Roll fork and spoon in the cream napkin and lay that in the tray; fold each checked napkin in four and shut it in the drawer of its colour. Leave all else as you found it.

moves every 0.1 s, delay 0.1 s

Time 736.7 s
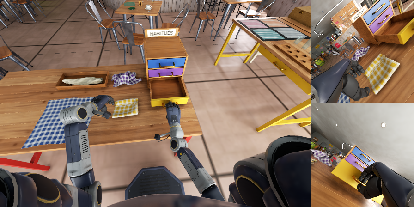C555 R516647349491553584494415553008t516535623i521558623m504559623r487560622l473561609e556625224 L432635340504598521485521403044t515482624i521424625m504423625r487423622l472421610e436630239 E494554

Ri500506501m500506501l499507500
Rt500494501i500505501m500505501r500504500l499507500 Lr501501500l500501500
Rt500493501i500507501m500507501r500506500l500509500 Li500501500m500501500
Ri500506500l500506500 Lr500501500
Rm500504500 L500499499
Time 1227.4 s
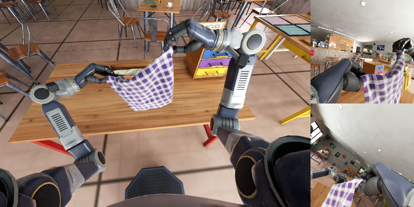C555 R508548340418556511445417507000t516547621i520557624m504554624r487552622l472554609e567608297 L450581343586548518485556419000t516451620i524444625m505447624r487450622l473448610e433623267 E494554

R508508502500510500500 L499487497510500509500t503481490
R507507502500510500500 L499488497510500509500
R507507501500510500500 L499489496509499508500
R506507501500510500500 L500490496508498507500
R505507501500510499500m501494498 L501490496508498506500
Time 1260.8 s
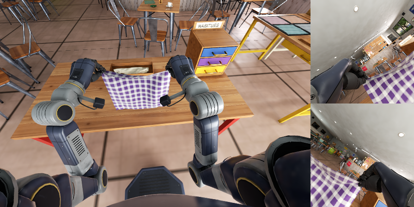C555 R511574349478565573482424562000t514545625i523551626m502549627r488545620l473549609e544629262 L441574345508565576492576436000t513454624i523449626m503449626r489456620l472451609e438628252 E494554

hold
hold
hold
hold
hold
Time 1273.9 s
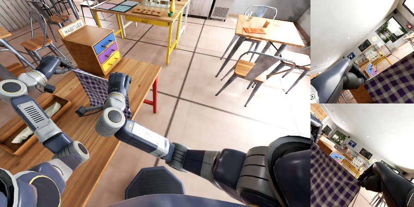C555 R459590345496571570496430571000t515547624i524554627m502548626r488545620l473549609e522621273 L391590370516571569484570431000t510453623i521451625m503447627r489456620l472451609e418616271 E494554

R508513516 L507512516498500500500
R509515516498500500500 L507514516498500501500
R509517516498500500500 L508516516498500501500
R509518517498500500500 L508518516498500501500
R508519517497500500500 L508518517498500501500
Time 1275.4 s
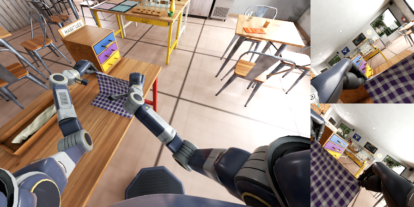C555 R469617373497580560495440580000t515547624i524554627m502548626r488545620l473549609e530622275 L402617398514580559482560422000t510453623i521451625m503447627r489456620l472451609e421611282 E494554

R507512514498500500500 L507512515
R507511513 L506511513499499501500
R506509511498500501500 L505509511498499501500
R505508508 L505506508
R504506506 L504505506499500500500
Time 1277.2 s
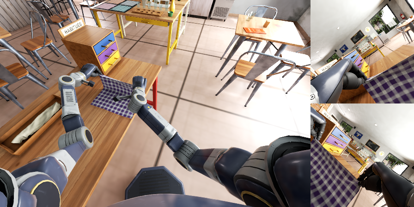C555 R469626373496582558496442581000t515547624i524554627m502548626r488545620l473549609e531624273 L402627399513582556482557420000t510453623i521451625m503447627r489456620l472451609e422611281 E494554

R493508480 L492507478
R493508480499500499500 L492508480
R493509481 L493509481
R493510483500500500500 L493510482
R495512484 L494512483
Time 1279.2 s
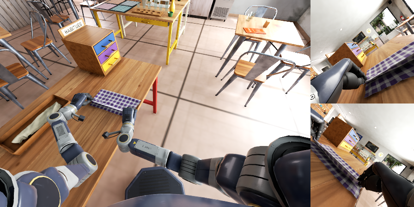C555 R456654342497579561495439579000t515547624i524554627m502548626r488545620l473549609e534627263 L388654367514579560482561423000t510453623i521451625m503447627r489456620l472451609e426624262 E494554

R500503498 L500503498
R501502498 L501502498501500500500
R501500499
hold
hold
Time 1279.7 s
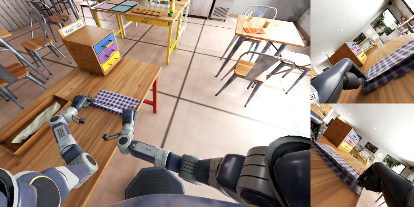C555 R455655342496578562496437578000t515547624i524554627m502548626r488545620l473549609e534627263 L388655366514578561483563424000t510453623i521451625m503447627r489456620l472451609e426624261 E494554

hold
R501500499 L500499499
L500500499
R500500498 L500500498
R500500498t503528486m503491495 L501500498r500499500
R501500498t502519491i496484493m502495496r500503501l499503500 L501500498t507483492i499510495m501507495r499496501l500497500
Rt500502497i497495497m502503498r500509501l499506500 Lt505499498i500498499m501500497r499491501l499494500
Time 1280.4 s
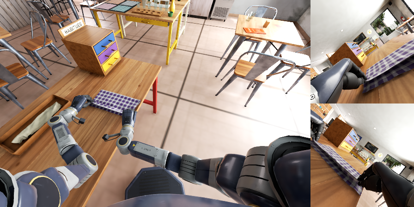C555 R455656341496578562496437578000t516547624i524554627m503548626r488545620l473549609e534627263 L388656366514578561483563424000t510453623i521451625m503447627r489456620l472451609e426624261 E494554

Rt499490500i498504499m501510500l500510500 Lt505510501i500492500m500496498r499489501l500490500
Rt500487500i498505499m501509499r500509501l500508500 Lt505512501i500492500m502496498r500489501
Rt500487501i498503499m501508500r500506501l500506500 Lt506514503i500492501m502497499r500493501l500494500
Rt500494501m500503500l500503500 Lt502507501m501498500l500497500
Rt500499500i500500499m500500501 Lt500501500i500499500
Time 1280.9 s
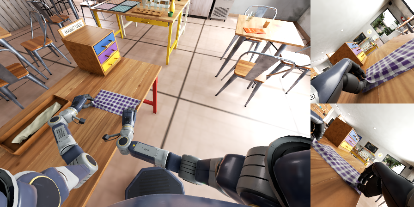C555 R455656341496578562496437578009t515535624i521559625m504559625r488557622l472559609e534627263 L388656366514578561483563424008t516465624i521442625m504442625r488442621l472441609e426624261 E494554

Rt500498500i500503500m500502500r500505500l500504500 Lt499502500i500497500m499497500r500496500l501496500
hold
L500499499i500498500l500497500
Lm500499500
R501499498t500496500i500504500m500504500r500504500l500504500 Lt500504500i500497500m500496500r500497500l500496500
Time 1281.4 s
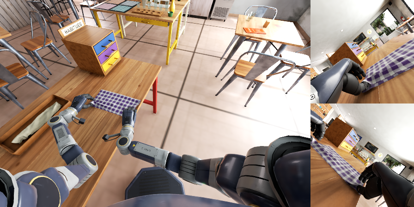C555 R455656341496578562496437578014t515532624i521562625m504561625r488562622l472564609e534627263 L388656366514578561483563424014t515468625i521439625m504439625r488438622l472436609e426624261 E494554

L501499498i500496500r500496500
hold
hold
R501500498t500499500m500501500l500501500 L501499499t500501500m500499500l500499500
R501499497 L501499497
R501499495501500500500t500499500i500501500m500501500r500501500l500501500 L500498495t500501500i500499500r500499500l500499500
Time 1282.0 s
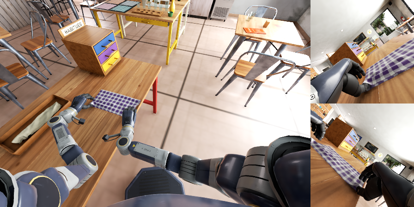C555 R456656341496578562496437578022t515528624i521565625m504565625r488566622l472568609e534627262 L388656365514578561483563424022t515471625i521435625m504434625r488434622l473432609e427624261 E494554

R501499492t500499500 L499498492
R501499489t500499500m500501500l500501500 L499498490t500502500i500499500m500499500l500499500
R501498488t500499500 L498498489t500501500
R502498488t500499500i500501500m500501500r500501500l500501500 L498497488t500501500i500499500r500499500l500499500
R502498488t500499500 L498497489l500499500
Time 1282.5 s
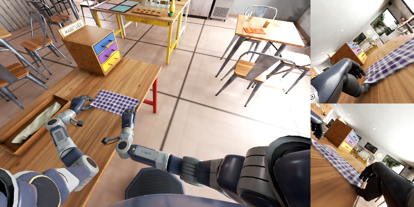C555 R456655336496577563496437577024t515527624i521566625m504567625r488567622l472569609e535628261 L387655361514578561483563424025t515473625i521434625m504433625r488433622l473431609e428625258 E494554

R501497489t500498500i500502500m500502500r500502500l500502500 L499496490t500502500i500498500m500498500r500498500l500498500
R500493491 L499493491l500498500
R501488491t500497500i500503500m500503500r500503500l500503500 L499489492t500503500i500497500m500497500r500497500l500497500
R502483492 L499483493
R502480493t500497500i500503500m500503500r500503500l500503500 L500479493t500503500i500497500m500497500r500497500l500497500
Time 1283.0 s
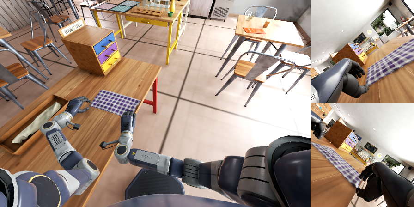C555 R456651331496578563496437577030t515525624i521569625m504569625r488570622l473572609e537628259 L386652356514578561483563424030t515475625i521431625m504431625r488430622l473428609e429626256 E494554

R501481494 L500480494
R501484495 L500484495
R501490497 L500491497
hold
hold
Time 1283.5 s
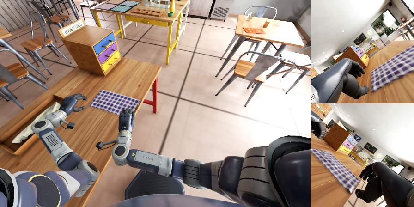C555 R456644329496578563496437577034t514522624i521572625m504572625r488572622l473574609e537628259 L385644354514578561483563424034t515478625i521428625m503428625r488428622l472426609e429626255 E494554

R504496500t501499500i500501500m500501500r500501500l500501500 L504495499t500501500i500499500m501499500r500499500l500499500
R508493500t501498500l500502500 L507490498t500502500
R512490500i500501500m500501500 L510487498m500499500r500499500l500499500
R514489500t500498500i500501500m500501500r500501500 L512486498i500499500m500499500r500499500l500498500
R515489500i500501500m500501500 L513486498r500499500
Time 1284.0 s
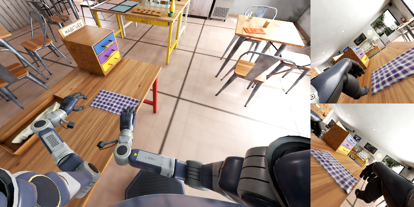C555 R460641329496578563496437577037t515521624i521573625m504573625r488573622l473576609e540629257 L388640353514578561483563424037t514479624i521427625m504427625r488427622l472425609e431627254 E494554

R516489501i500502500m500502500r500502500l500501500 L514487498t501501500i500498500m500498500r500499500
R516492501t500499500i500501500m500501500r500501500 L515490498m500499500r500499500
R515494501 L517493497
R515497502 L519496496t500501500
R516499503500499500500t500499500i500501500m500501500r500501500l500501500 L522498496m500499500r500499500l500499500
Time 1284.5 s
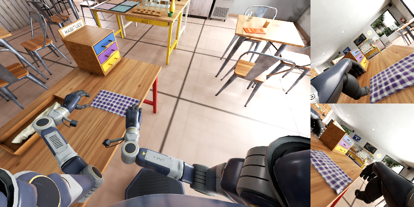C555 R467636330496578563496437577040t515520624i521574625m504574625r488575622l473577609e545630253 L396635353514578561483563424039t515480624i521425625m504426625r487425622l472424609e435628250 E494554

R517500505500498500500 L527500496500501500500
R518500506500497500500 L531501496t500501500
R518500507501496500500 L535501495
R519500508501495500500 L538500494i500499500
R519500509500494500500 L541500494
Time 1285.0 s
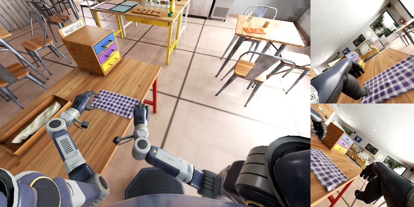C555 R476637334493577563491437577041t515519624i521575625m504575625r488576622l473577609e553630246 L412636351514578561482563424041t515481624i521425625m504425625r487425622l472423609e443630240 E494554

R520500509500493500500 L543500495
R519501509501493501500 L545501495
R519501510501493501500t500499500i500501500m500501500r500501500l500501500 L545501494501501499500t500501500m500499500r500499500l500499500
R519501510500492500500 L545502494
R519500510500492500500 L544502494501500500500
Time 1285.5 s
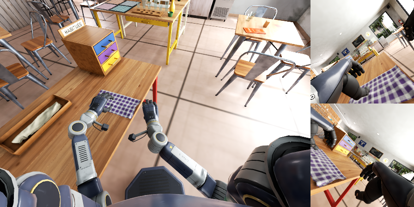C555 R486637339485577562481437575042t515519624i521576625m504576625r488576622l473578609e559628237 L435636348515577561482563425042t515482624i521424625m504424625r487424622l472422609e449629227 E494554

R518500509501493500500 L543501495
R518500508501493500500t500499500 L541500495t500501500i500499500l500499500
R517501508500494501500 L539501495501501500500
R515501508500494501500l500501500 L537501495r500499500
R513500507500494500500 L532501496
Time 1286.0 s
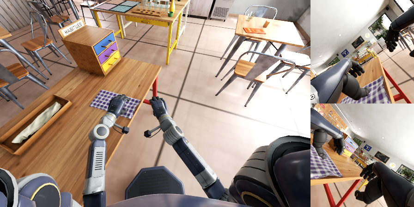C555 R495638345476577559472436572043t515518624i521576625m504576625r488576622l473578609e560627233 L457637346515577562481564426044t515483624i521424625m504424625r487424622l472421609e449628219 E494554

R511499506501495500500i500501500m500501500r500501500 L528501496m500499500
R509499505501496500500 L523501497e504499498
R507500504500497500500 L517500497
L509499498
R501500500
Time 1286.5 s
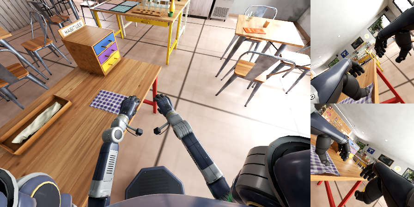C555 R500638348472577558466436569044t515517624i521577625m504577625r488577622l473579609e563627234 L470638345515577562481564426044t515483624i521424625m504423625r487423622l472421609e450627218 E494554

hold
hold
L500500499
hold
hold
R499499499 L499501499
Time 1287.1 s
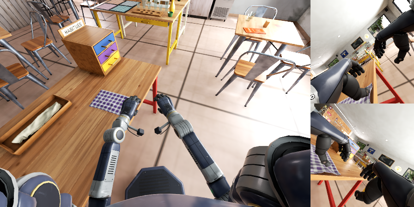C555 R500638348472577558466436569044t515517624i521577625m504577625r488577622l473579609e563627235 L470638345515577562481564426044t515483624i521424625m504423625r487423622l472421609e450627218 E494554

hold
hold
hold
B500498502
B500493508
R500500499 B501486517
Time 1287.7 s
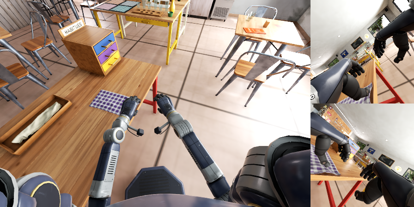C555 R500638348472577558466436569044t515517624i521577625m504577625r488577622l473579609e564627235 L470638345515577562481564426044t515483624i521424625m504423625r487423622l472421609e451627218 E494554

B502478526
B503470535
B503463544
B504457551
B505451558
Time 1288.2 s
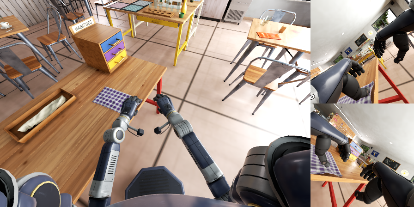C555 R500638348472577558466436569044t515517624i521577625m504577625r488577622l473579609e565627236 L470638345516577562481564426044t515483624i521424625m504423625r487423622l472421609e453627217 E494554

B506446564
B506442569
B507438574
B508435577
B508433580
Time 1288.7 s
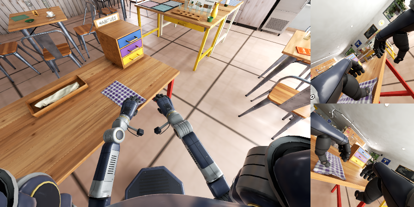C555 R500638348472577558466436569044t515517624i521577625m504577625r488577622l473579609e566627238 L470638345516577562481564426044t515483624i521424625m504423625r487423622l472421609e454627217 E494554

B508432581
B509431582
B509432581
R500500500 B508434579
B507436576
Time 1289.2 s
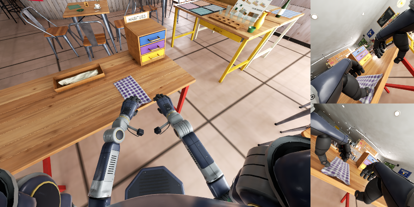C555 R499638348472577558467436569044t515517624i521577625m504577625r488577622l473579609e565627237 L470638345515577562481564426044t515483624i521424625m504423625r487423622l472421609e453627217 E494554

B507439572
B507443568
B506448562
B505453556
B504459549
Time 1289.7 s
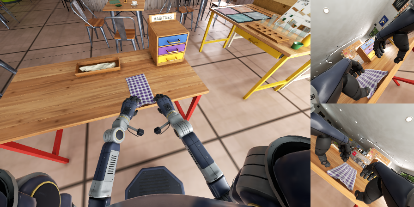C555 R499638348472577558467436569044t515517624i521577625m504577625r488577622l473579609e564627236 L470638345515577562481564426044t515483624i521424625m504423625r487423622l472421609e452627217 E494554

B503466541
B502473532
B501480524
B500487515
hold
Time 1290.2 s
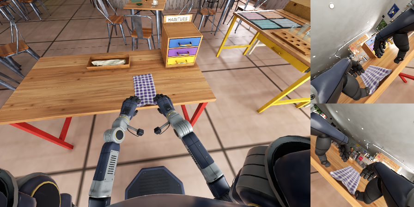C555 R499638348472577557467436569044t515517624i521577625m504577625r488577622l473579609e562627235 L470638345515577562481564426044t515483624i521424625m504423625r487423622l472421609e450627217 E494554

hold
hold
hold
hold
hold
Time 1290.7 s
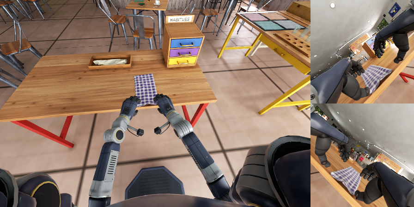C555 R500638348472577558466436569044t515517624i521577625m504577625r488577622l473579609e563627235 L470638345515577562481564426044t515483624i521424625m504423625r487423622l472421609e450627218 E494554

R501505499501500500500t500499500i500501500m500501500r500501500l500501500 L500505499501500500500t500501500i500499500m500499500r500499500l500499500
R501511500502500501500t500498500r500502500l500502500 L499511499502500500500t500502500i500498500r500498500l500498500
R501515500502500501500i500501500m500501500 L498515499502500499500m500499500
R502517499502500501500t500498500i500502500m500501500l500502500 L498517499502500499500t500502500i500498500m500499500r500498500l500498500
R503519499503500501500m500501500 L498518499503500499500m500499500
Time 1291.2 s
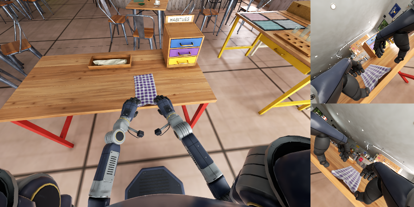C555 R500643348471575559467434567047t515516624i521578625m504578625r488579622l473581609e563627233 L470643345516575564482566427047t515484624i521422625m504422625r487421622l472419609e448627217 E494554

R503519500503500501500m500501500r500501500 L498518499503500500500m500499500
R502515500502500501500t500498500i500501500m500501500 L498515499503500500500t500501500i500499500m500499500r500499500l500499500
R501511500501500501500m500501500 L498512500502499499500m500499500
R501509500501500501500t500499500r500501500 L499512499
R501509500502500501500e499500501 L499512498e504500499
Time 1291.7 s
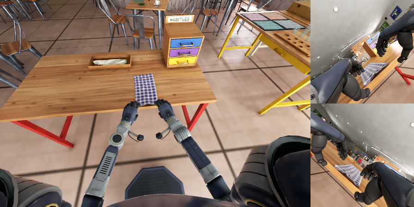C555 R501651349469572562468431565051t515514624i521580625m504579625r488580622l473582609e563628233 L469651345516572567483569430050t515486624i521420625m504421625r487420622l472418609e439628217 E494554

R501510499t500499500i500501500m500501500r500501500l500501500e498495501 L499511498502500500500t500502500i499499500m500499500r500499500l500499500
R502512500502500501500e497495502 L499513500503500500500
R502516500i500502500m500502500r500502500l500502500e498502503 L497516502503499500500i500498500m500498500r500498500l500498500
R501511502501500500500t500499500i500501500r500501500 L498510502502499500500r500499500
R500507503501500500500 L500508502501500500500
